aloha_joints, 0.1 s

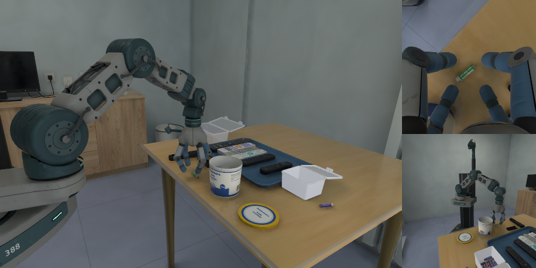R joints -36 -32 48 76 0 56 22, 377 537 41, 0 0 -100, 70 71 0, 56, tips 0 -37 158, 38 0 158, 0 37 157, -37 0 157. Torso joints 524. Camera 619 -315 443, -23 93 -30, 97 24 1
[-0.623, -0.553, 0.843, 1.326, -0.004, 0.976, 0.383, 0.35, 0.000, -0.037, 0.158, 0.038, 0.000, 0.158, 0.000, 0.037, 0.157, -0.037, 0.000, 0.157, 0.524]

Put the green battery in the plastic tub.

[-0.619, -0.552, 0.843, 1.329, -0.004, 0.972, 0.379, 0.35, 0.000, -0.037, 0.158, 0.038, 0.000, 0.158, 0.000, 0.038, 0.158, -0.038, 0.000, 0.158, 0.524]
